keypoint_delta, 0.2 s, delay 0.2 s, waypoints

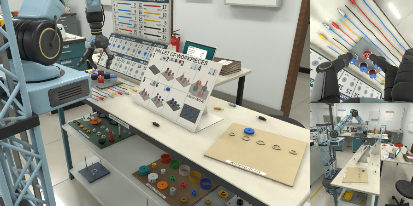R -308 430 1497, 4 100 1, -99 4 16, 49, tips 0 -38 176, 30 123 159, 0 35 178, -30 124 157. Base. Camera 566, 0 41 91, 100 1 0

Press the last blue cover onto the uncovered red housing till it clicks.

R587497374504500499495501498t500499500i500503497m500501500r500500500 B500500500
